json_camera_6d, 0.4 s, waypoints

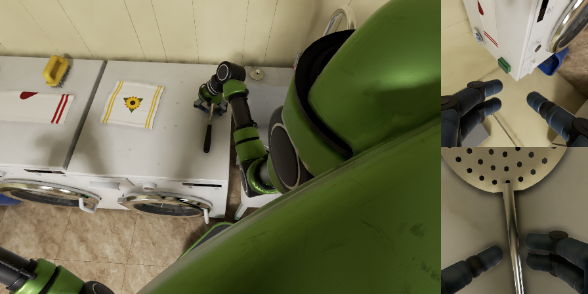R -37 -143 942, -1 45 90, 99 9 -4, 21, tips 0 -20 130, 12 19 130, -12 18 130. L -656 134 560, -64 -28 71, -3 94 34, 27, tips 0 23 146, 12 -22 147, -12 -22 147. Camera 1084, 0 -44 -90
{"right": {"position": [-0.037, -0.143, 0.942], "rotation": [0.100, -0.890, 0.444, 0.995, 0.092, -0.040], "gripper": 0.021, "thumb": [0.000, -0.020, 0.130], "index": [0.012, 0.019, 0.130], "middle": [-0.012, 0.018, 0.130]}, "left": {"position": [-0.656, 0.134, 0.560], "rotation": [0.766, -0.192, 0.614, -0.034, 0.941, 0.337], "gripper": 0.027, "thumb": [0.000, 0.023, 0.146], "index": [0.012, -0.022, 0.147], "middle": [-0.012, -0.022, 0.147]}}

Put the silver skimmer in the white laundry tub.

{"right": {"position": [-0.038, -0.140, 0.948], "rotation": [0.100, -0.892, 0.440, 0.995, 0.092, -0.039], "gripper": 0.021, "thumb": [0.000, -0.020, 0.130], "index": [0.012, 0.018, 0.130], "middle": [-0.012, 0.018, 0.130]}, "left": {"position": [-0.657, 0.134, 0.560], "rotation": [0.766, -0.192, 0.614, -0.034, 0.941, 0.337], "gripper": 0.027, "thumb": [0.000, 0.023, 0.146], "index": [0.012, -0.022, 0.147], "middle": [-0.012, -0.022, 0.147]}}
